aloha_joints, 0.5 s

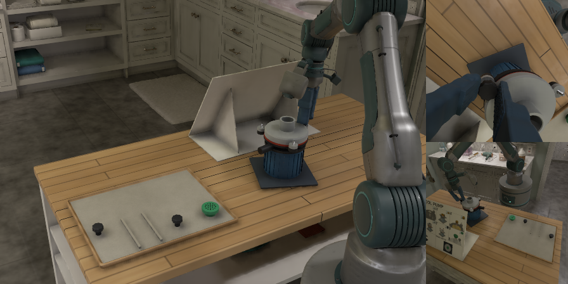R joints 19 33 87 5 66 -58, 579 -168 164, -9 11 -99, -60 79 14, 25. Torso joints 185. Camera -511 624 805, 80 -37 -48, -41 -91 2
[0.330, 0.584, 1.517, 0.082, 1.159, -1.015, 0.27, 0.185]

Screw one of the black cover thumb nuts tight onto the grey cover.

[0.345, 0.522, 1.620, 0.163, 0.966, 0.153, 0.12, 0.185]
